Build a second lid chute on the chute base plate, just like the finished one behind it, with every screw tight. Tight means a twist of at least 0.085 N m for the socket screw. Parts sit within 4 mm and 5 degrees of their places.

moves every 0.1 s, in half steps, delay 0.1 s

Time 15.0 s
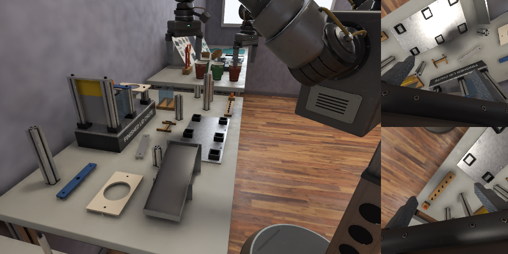C528 R561559513500600500421500439110e621460505 L494544457500600500421500439110e496465395

hold
R500494500 L500494500
R500482500e500482500 L500482500e500482500
R500464500e500464500 L500464500e500464500
R501450498e501452498 L501450498e500452500
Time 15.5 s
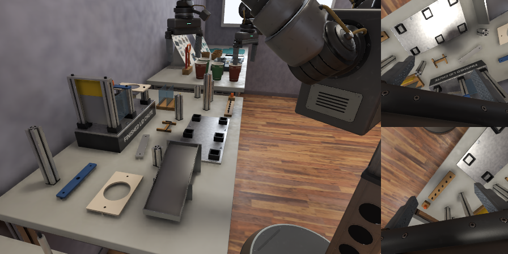C528 R561556514500600500421500439110e621459504 L494541457500600500421500439110e496464395

R503446499e502452497 L501446498e503452499
R501450498e501454498 L500450500e503454499
R500456500e500456500 L500456500e500456500
R500462500e499458502 L502462501e497458501
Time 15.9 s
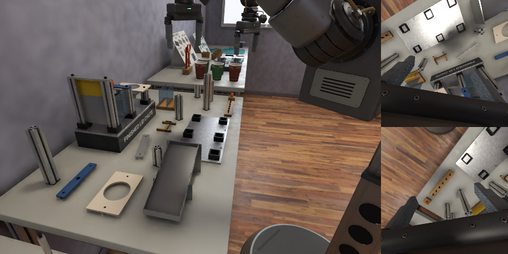C528 R561545513500600500421500439110e622449504 L494531457500600500421500438110e496454395

R499470502e497464505 L500470500e494464501
L500486500
hold
hold
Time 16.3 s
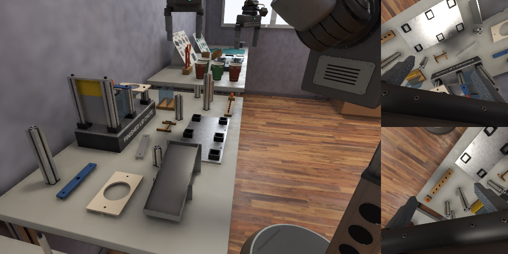C528 R561541513500600500421500439110e621442505 L494526457500600500421500439110e495447395

hold
hold
L499506494500508500460
L496518488500518500460
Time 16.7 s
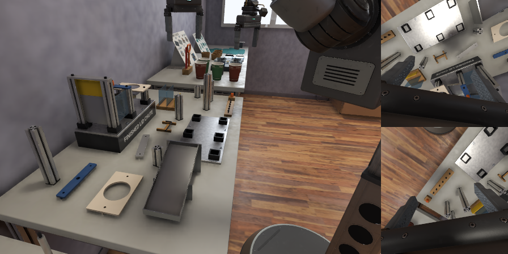C528 R561541513500600500421500439110e621442505 L494526457500600500421500439110e495447395

L490532482500532500460
L487544475500546500468
L483558468500558500500
L480570461500570500500e475528472
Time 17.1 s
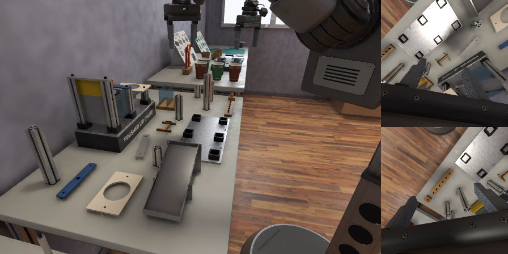C528 R561541514500600500421500439110e621442505 L492533453500600500408500462062e492450392

L477582454500584500500e464544468
L474588451500592500500e457560463
L472596447500596500500e455574459
L470598446500598500500e460576458
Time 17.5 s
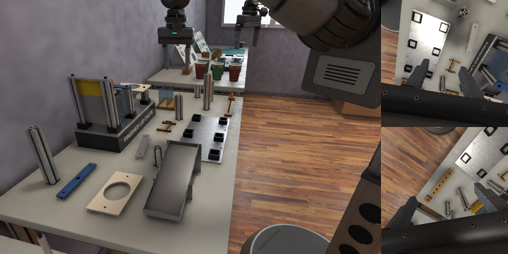C528 R561541513500600500421500439110e621442505 L487551443500600500402500521058e485460386

L472598447500600500500e463578458
L472594447502600501500e469578459
L473596445502600501500e472584454
L473596445500598500500e478580456
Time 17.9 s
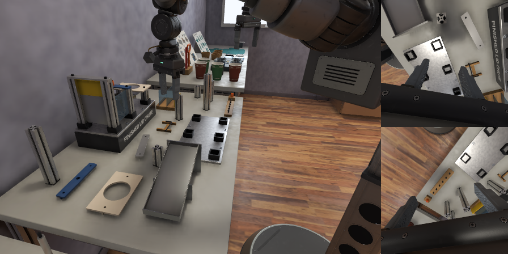C528 R561541513500600500421500439110e621442505 L481571432500600500440500580058e477476377

L472596447500598500500e485576457
L473592450502596501500e490574460
L477584454502588501500e493570462
L479572458501576503500e496560465
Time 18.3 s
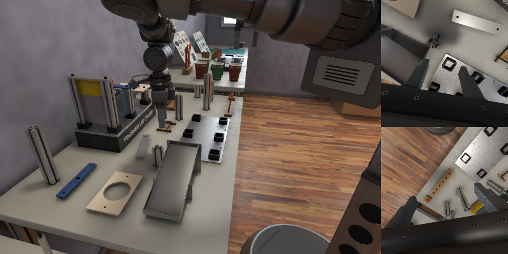C528 R561541513500600500421500439110e621442505 L475591421501600500505500600058e474492368

R503500499 L483558468502560501500e500544474
L487544475500548500500e500528481
L492530483500534500500e500520486
L495520490502522501500e501518487
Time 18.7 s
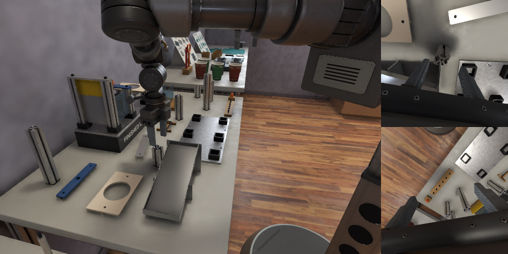C528 R561541513500600500421500439110e621442505 L472603415501600500544500590058e473502363

L497510493502510501500
L500504496
hold
hold
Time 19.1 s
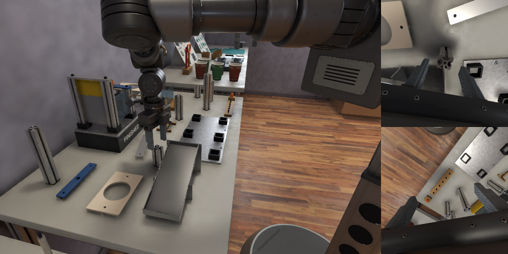C528 R561541513500600500421500439110e621442505 L471605414500600500550500586058e474504361

hold
hold
L497514501
L496532502497500501500
L496546502
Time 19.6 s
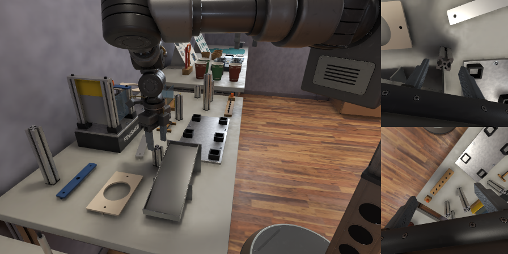C528 R561541513500600500421500439110e621442505 L471606414500600500550500586058e473505361

L499550502
L500544500
L501532498
L500516500
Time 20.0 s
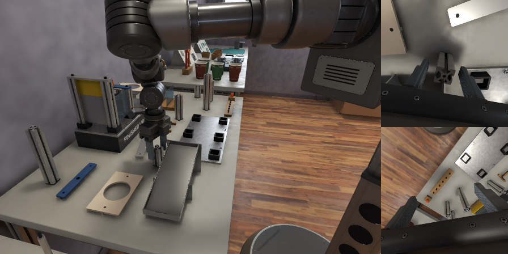C528 R561541513500600500421500439110e621442505 L471616414500600499550501586058e473509366

L502506501
hold
L500500500500500500460
L500498500500500500460
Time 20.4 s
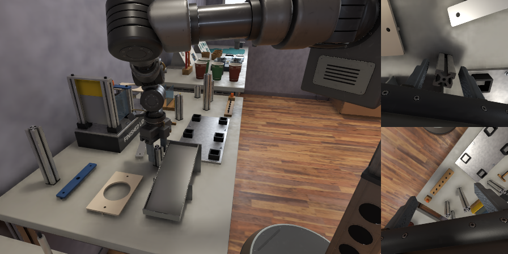C528 R561541513500600500421500439110e621442505 L471617414500600499550501586058e473511366

L501498498500500500460
L500500500500500500460
L500500500500500500462
hold
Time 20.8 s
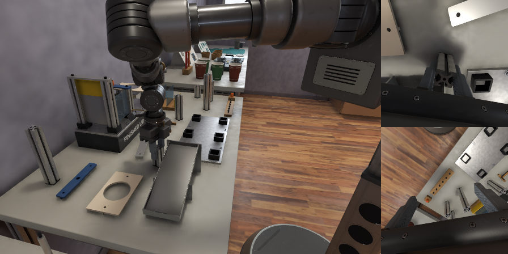C528 R561541513500600500421500439110e621442505 L471617414500600499550501586030e473511366

hold
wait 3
R506500499500508500500 L502480501
R511500498500516500500 L502458504
R520500494500526500500 L508444517500498500500
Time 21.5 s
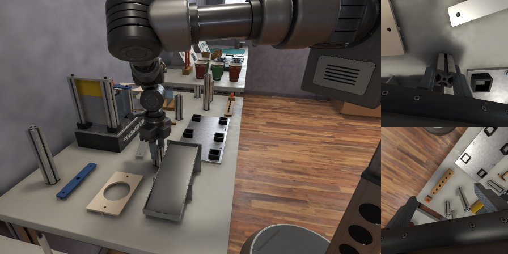C528 R561541513500600500420500440110e621442505 L471616414500600499550501586030e473510366

R528498494500536500500 L515444533500496500500
R533500493500544500500 L526460559500496500500
R536500492500548500500 L534480581500494500500e495486575
R533500493500544500500 L539496596500492500500e500492597
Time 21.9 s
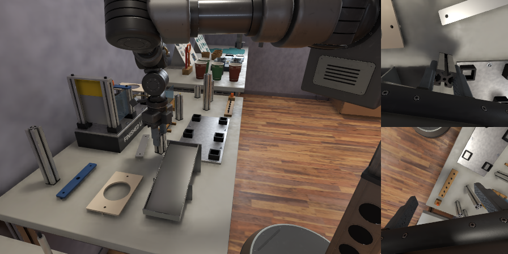C528 R566541512500600500408500461110e625441508 L474606421500600500548500587030e473505369

R528500494500538500500 L541498604500490500500
R519500496500528500500 L545498604500490500500
R512500496500518500500 L545498604500490500500
R507500497e506504513 L543500603500490500500
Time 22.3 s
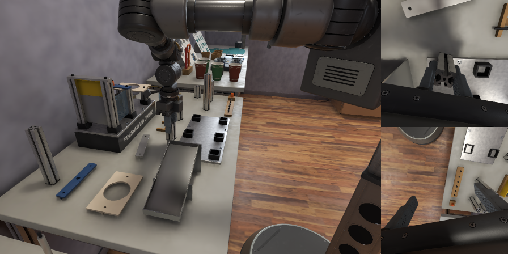C528 R572541511500600500401500488110e630441511 L482605441500600499543501590030e474505390

Re502504511 L542500605502490501500
L542500605502490501500
L545500604500490500500
L545498604500490500500
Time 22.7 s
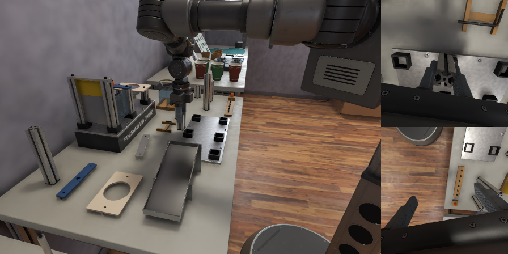C528 R573541510500600500400500491110e631441512 L491605463500600499536501593030e480507411

L545498604502490501500
L543498603502490501500
L543498601502490501500
L538498590502492501500
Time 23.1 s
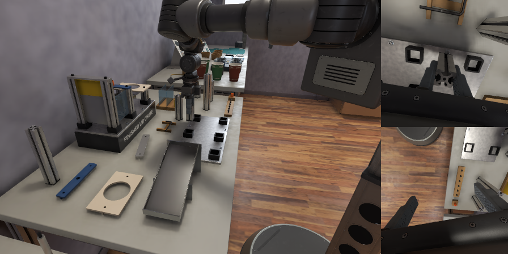C528 R573541510500600500400500491110e631441512 L500605485500600499529501596030e491509431

L531500574500494500500
L519506548500496500500
L510512525
L503510507
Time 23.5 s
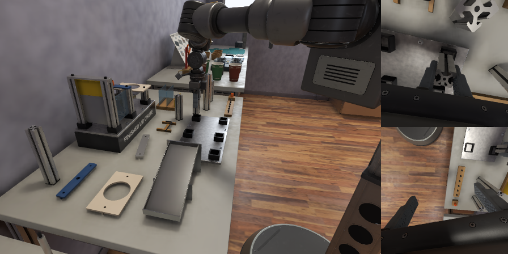C528 R573541510500600500400500491110e631441512 L507606500500600499524501597030e504512445

L499504502
hold
hold
hold
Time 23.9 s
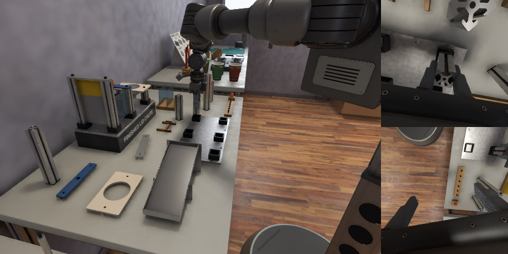C528 R573541510500600500400500491110e631441512 L507607501500600500524500597030e505513446

hold
L499508497502500501500
L499516497
L501522498
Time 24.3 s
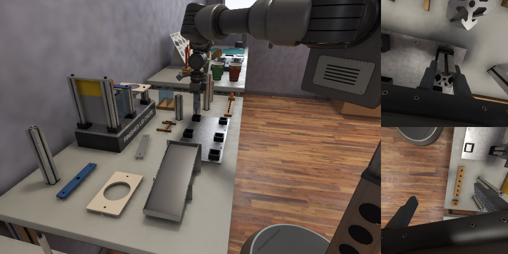C528 R573541510500600500400500491110e631441512 L507608501500600500524500597030e505513446

L500522500
L500522500
L500520500
L500516500
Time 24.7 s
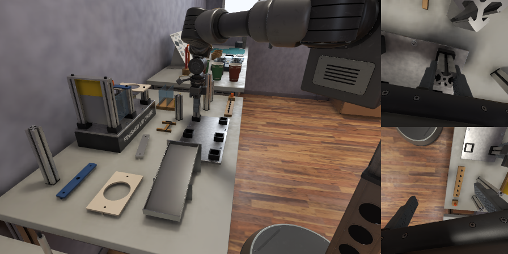C528 R573541510500600500400500491110e631441512 L507612501500600500524500597030e506516446

L500514500
hold
hold
hold
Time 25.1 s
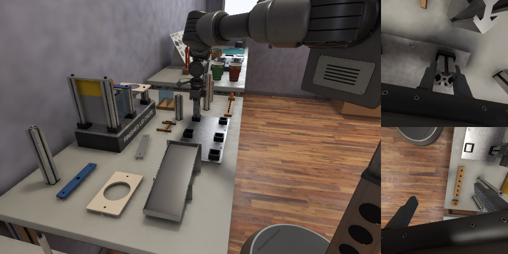C528 R573541510500600500400500491110e631441512 L507615501499600500524500597030e507518446

L500502500500498500528
hold
hold
hold
hold
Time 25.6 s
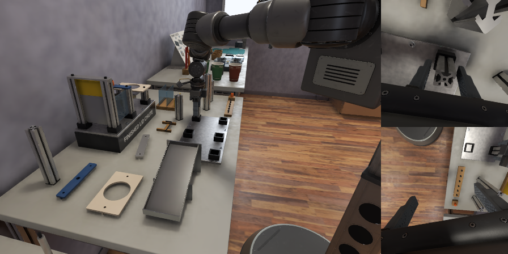C528 R573541510500600500400500491110e631441512 L507615501499600500523500597057e507519446

hold
L500496500
L500482500
L500466500e492468495
L500446500
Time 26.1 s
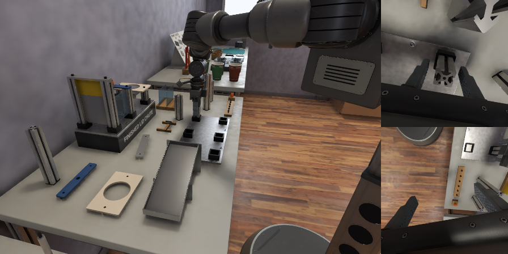C528 R573541510500600500400500491110e631441512 L507614501499600500523500597058e506518446

L498436499500502500500
L489438502500510500500
L477448507498518499500
L459456512498530499500
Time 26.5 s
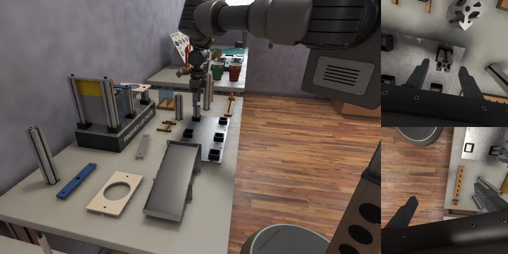C528 R573541510500600500400500491110e631441512 L506602501499600501526500597058e504508445

L447458516500542500500
L438464515500548500500
L437470517500550500500
L443482516500544500500
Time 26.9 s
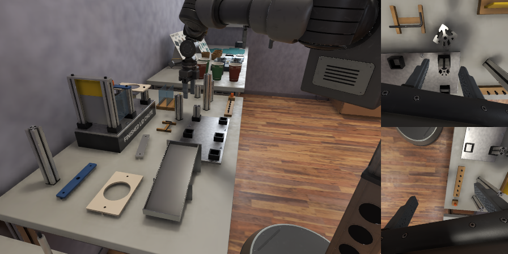C528 R573541510500600500400500491110e631441512 L496593504500600500551500586058e506502447

L453490515500536500500
L467498510500526500500
L480502506500516500500
L491502504
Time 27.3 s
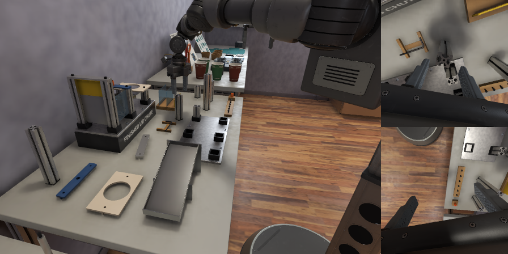C528 R573541510500600500400500491110e631441512 L486591507501600500572500569058e512504452

L497500501499502502500
hold
hold
L498518499
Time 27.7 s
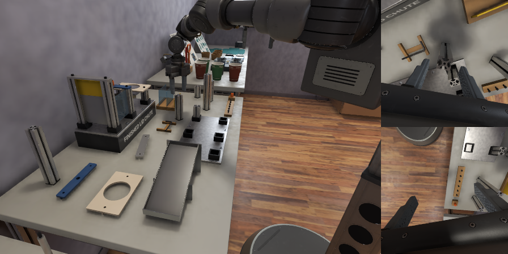C528 R573541510500600500400500491110e631441512 L485591508500600500574500567058e514505453

L498536499502498501500
L500550500
L500550500
L500546500
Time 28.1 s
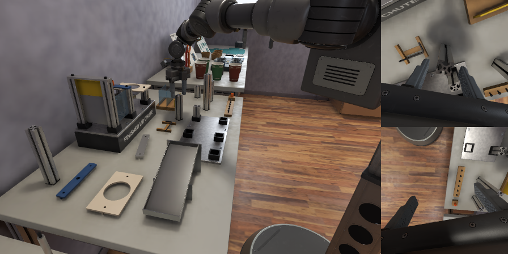C528 R573541510500600500400500491110e631441512 L485597508500600500574500568058e514509453

L500534500
L502518501
hold
L500500500
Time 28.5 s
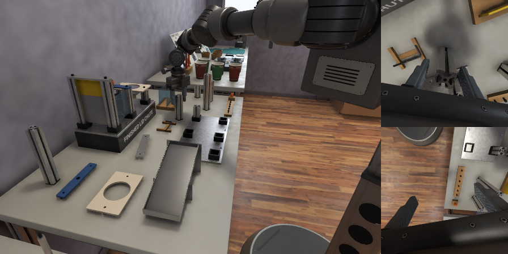C528 R573541510500600500400500491110e631441512 L485605507500600500574500568058e516515454

L500500500500500500460
L500500500500500500460
L500500500500500500460
L500498500500500500460
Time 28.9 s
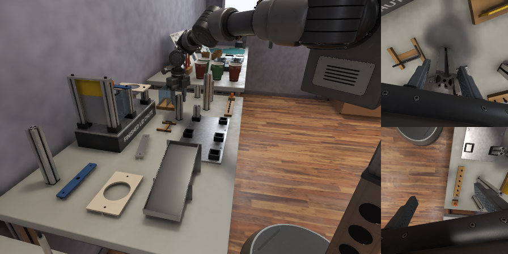C528 R573541510500600500400500491110e631441512 L485605508500600500574500568046e516516454

L500498500500500500461
hold
hold
hold
L501480498
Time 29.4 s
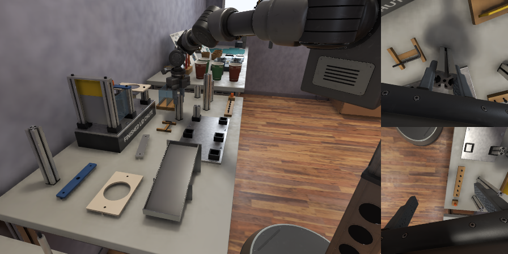C528 R573541510500600500400500491110e631441512 L485605508500600500574500568030e516516454

L503460492500496500500
L506446475500490500500
L511448453498484499500
L518462426499474497500
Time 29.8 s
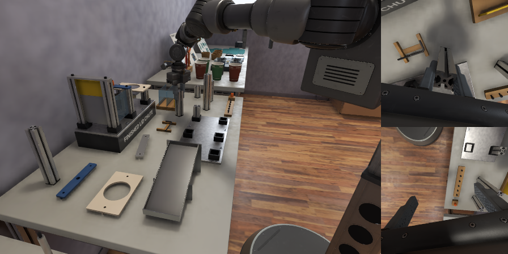C528 R573541510500600500400500491110e631441512 L486597505499600500570501571030e511508451

L527480406501466498500
L530490396501462498500e411478394
L533494393499460497500
L533498393498460499500
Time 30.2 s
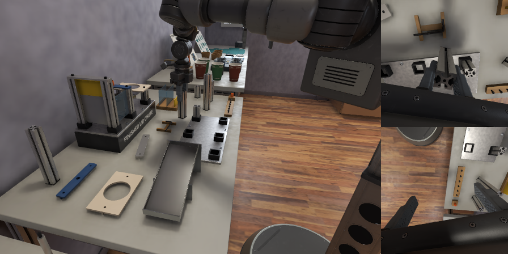C528 R573541510500600500400500491110e631442512 L491593486499600501552499586030e492500431

L529498398498462499500
L527500413498468499500
L521502430498474499500e480494454
L513510456497484498500e491490477
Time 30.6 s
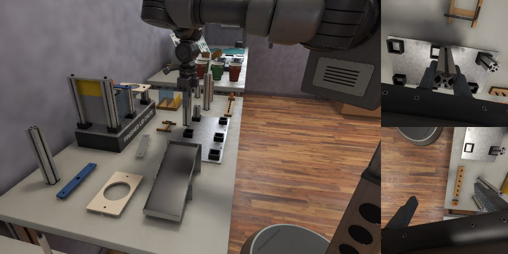C528 R573541510500600500400500491110e631442512 L497592467499600501529499596030e481500414

L507514478499492497500e498492492
L504512490
L502504497
hold
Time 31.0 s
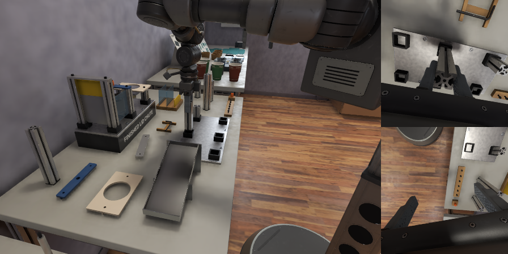C528 R573541510500600500400500491110e631442512 L498594462500600501524499597030e480499410

hold
L500508500497500501500
L500516500
L500522500499500502500
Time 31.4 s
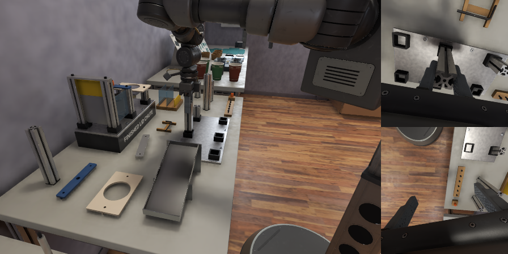C528 R573541510500600500400500491110e631442512 L498596462500600499524501597030e480499411

L499520502
L500520500
L500518500
L500516500
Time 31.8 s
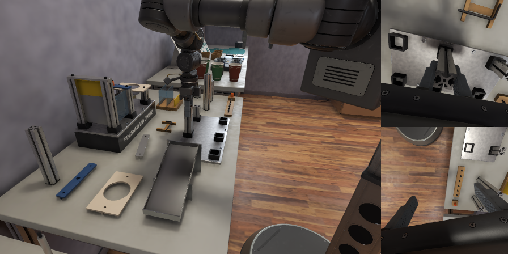C528 R573541510500600500400500491110e631442512 L498600462499600500524501597030e480502412

L500512500
L500508500
hold
hold
L500502500500500500528
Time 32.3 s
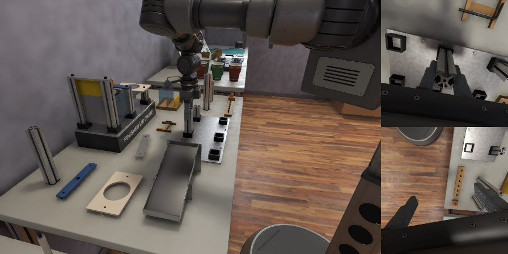C528 R573541510500600500400500491110e631442512 L498602462499600500524501597030e480504412

hold
R500500500
hold
hold
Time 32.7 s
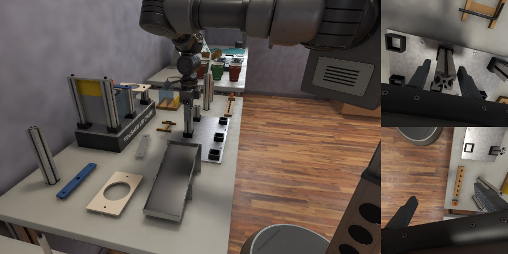C528 R573541510500600500400500491110e631442512 L498603462499600500524501597058e480504412

hold
L501490498
L500476500
L500454500
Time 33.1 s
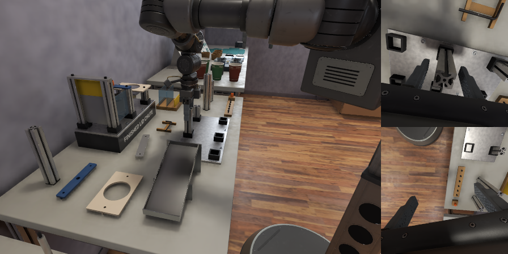C528 R573541510500600500400500491110e631442512 L498601462499600500524501597058e480504412

L500430500
L500418500
L502418501e502440489
L501432498e509432496
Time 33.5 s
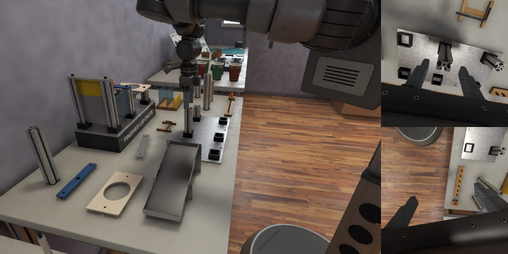C528 R573541510500600500400500491110e631442512 L498587462499600500524500597058e480496410

L500450500e510444499
L500472500
L500488500
hold
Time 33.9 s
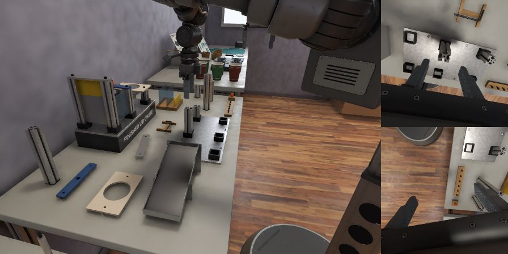C528 R573541510500600500400500491110e631441512 L498578462499600500524500597058e481485409

L500500500
hold
B502500504
B510500516
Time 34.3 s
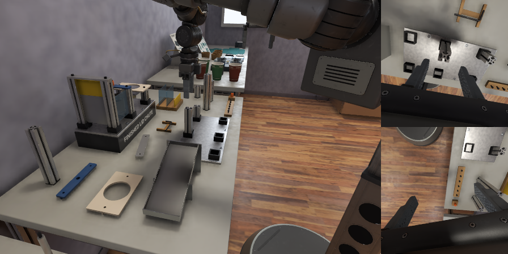C528 R573541510500600500400500491110e631441512 L498578462499600500524501597058e481485409

B520501533
R492502502 L493504500 B530501550
R487504501 B537502560
L492504497 B541502567
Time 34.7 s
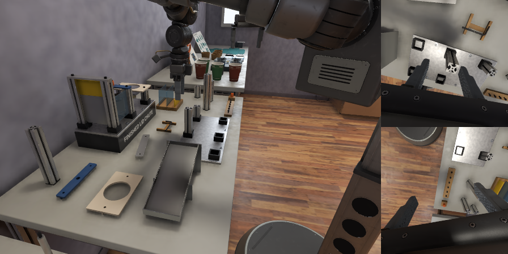C528 R556540510500600500402500480110e617441518 L486578455499600500513501599058e477485402

R497500498 B542503569
B539502564
B533502554
L504498500 B525501541
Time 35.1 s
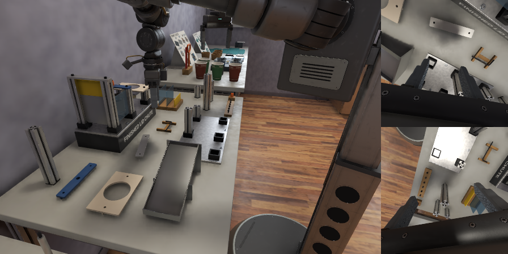C528 R524541506500600500407500462110e583441525 L466578438500600499494501600058e467485384

B515501525
R506498502 L505498503
R511498502
hold
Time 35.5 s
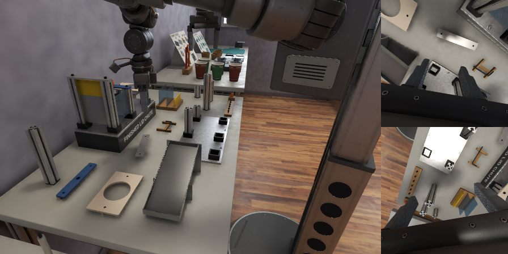C528 R514541504501600500410501456110e568441526 L460579432500600499488501599058e465485377

hold
hold
L496502500
hold
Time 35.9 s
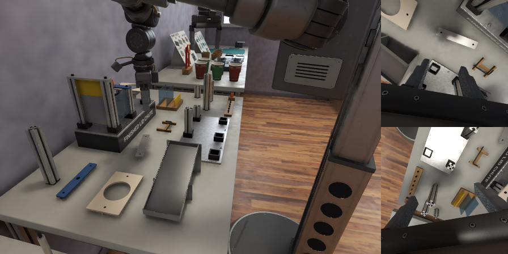C528 R515541504500600500410500456110e568441526 L461578433500600499488501599058e465485377

hold
hold
hold
R499506509500508500460 L496506488500492500540
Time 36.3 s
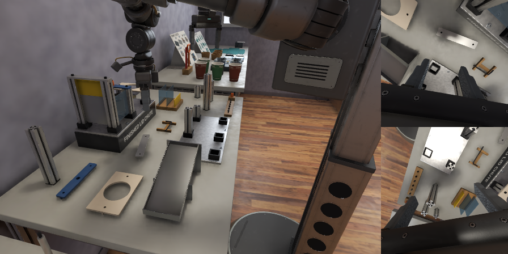C528 R515541504500600500410500456110e568441526 L461578433499600499488501599058e465485377

R497512519500518500460 L490514475500484500540
R498518532500530500460e496528536 L487524456500474500540
R499524542500542500462e494538546 L484534443500464500540
R499534558500556500500 L478548427500452500500
